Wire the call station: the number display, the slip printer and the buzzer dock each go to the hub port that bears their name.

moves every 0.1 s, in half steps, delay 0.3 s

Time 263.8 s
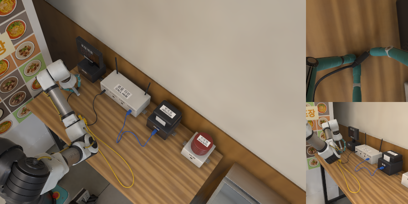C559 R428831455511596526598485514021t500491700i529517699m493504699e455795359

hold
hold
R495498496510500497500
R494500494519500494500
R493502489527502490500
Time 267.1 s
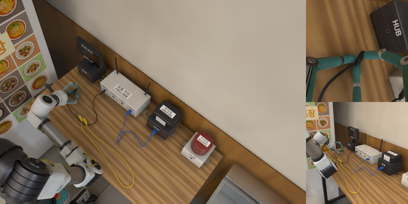C559 R427829453530565570592462497012t500491700i517510699m493504699e460805335

hold
Ri498498500
hold
Ri498499500
hold
hold
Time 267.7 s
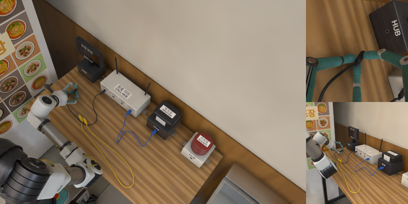C559 R427829453530565570592461497011t500491700i517510699m493504699e460805335

hold
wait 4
Rt500498500i492495500m498501500
hold
Rt500498500i488493500
Ri487492498m499501500
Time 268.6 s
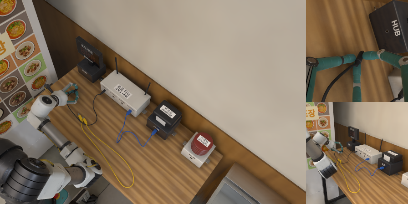C559 R427829453530565570592461497011t500491700i516509699m493504699e460805335

Rt500501499i486491497
Rt500504498i489492496m502501500
Rt500504499i500498499
Rt500502500i507503500m502499500
Rt500501500i508505501
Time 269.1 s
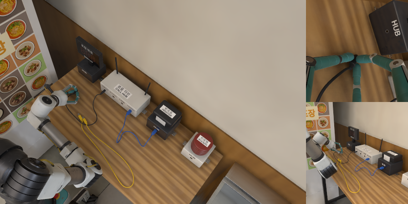C559 R427829453530565570592461497004t500487700i500500699m489506700e460805335

Ri507504501m500499500
Rt500499500i504502501
hold
hold
R498494499487500506500
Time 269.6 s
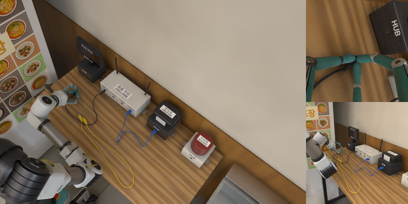C559 R427829453530565570592461497005t500490699i506503699m491506700e460805335

R497488501473500512500e493488540
R497484501461500516500e487482557
R496484501456500517500e483478564
R496486499456500517500e478478564
R497488501456500517500e478476566
